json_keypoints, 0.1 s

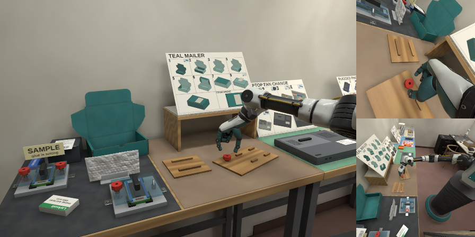R 442 -635 61, 0 0 -100, 99 15 0, 28, tips 15 17 124, 15 76 126, 7 43 74, -10 40 66, -21 39 60. Base. Camera 197 207 427, 47 -84 -27, -88 -48 -1
{"arm": {"points": [441.5, -635.1, 181.3, 418.2, -638.7, 61.3, 465.3, -631.6, 61.4], "thumb": [15.0, 17.3, 124.4], "index": [14.8, 76.3, 125.8], "middle": [6.6, 43.5, 74.0], "ring": [-9.6, 39.9, 65.8], "little": [-21.4, 39.3, 59.6]}, "base": [0.0, 0.0, 0.000]}

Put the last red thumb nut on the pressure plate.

{"arm": {"points": [442.5, -634.4, 179.2, 419.0, -637.9, 59.2, 466.3, -630.8, 59.3], "thumb": [15.1, 17.4, 124.4], "index": [15.5, 76.4, 125.8], "middle": [5.8, 43.4, 73.5], "ring": [-9.6, 39.8, 65.7], "little": [-20.7, 38.9, 59.6]}}
